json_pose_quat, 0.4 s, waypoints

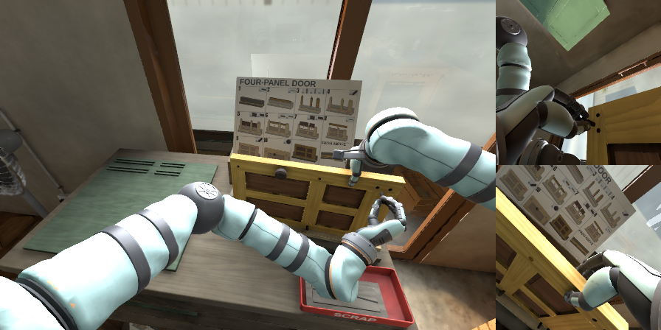R 558 -124 1095, -1 0 -100, 100 -1 -1, 16, tips 12 22 104, 20 51 105, 4 51 105. L 497 -187 1086, 100 -6 4, 7 84 -54, 0, tips 13 -32 104, 20 -47 105, 6 -43 105. Base. Head 14 36. Camera 108 20 1460, 75 20 -63, 25 -97 -2
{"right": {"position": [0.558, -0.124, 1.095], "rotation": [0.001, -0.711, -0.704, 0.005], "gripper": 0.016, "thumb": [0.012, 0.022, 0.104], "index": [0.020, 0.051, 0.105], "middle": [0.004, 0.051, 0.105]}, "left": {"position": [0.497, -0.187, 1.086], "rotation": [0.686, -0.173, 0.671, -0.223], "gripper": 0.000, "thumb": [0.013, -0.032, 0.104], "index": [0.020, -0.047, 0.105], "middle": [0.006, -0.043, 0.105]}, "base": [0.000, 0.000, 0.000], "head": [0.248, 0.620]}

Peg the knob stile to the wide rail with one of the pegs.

{"right": {"position": [0.558, -0.123, 1.095], "rotation": [0.001, -0.708, -0.706, 0.000], "gripper": 0.002, "thumb": [0.014, 0.046, 0.096], "index": [0.018, 0.039, 0.100], "middle": [0.004, 0.041, 0.100]}, "left": {"position": [0.499, -0.187, 1.086], "rotation": [0.684, -0.173, 0.673, -0.222], "thumb": [0.013, -0.035, 0.103], "index": [0.020, -0.045, 0.105], "middle": [0.005, -0.041, 0.106]}}
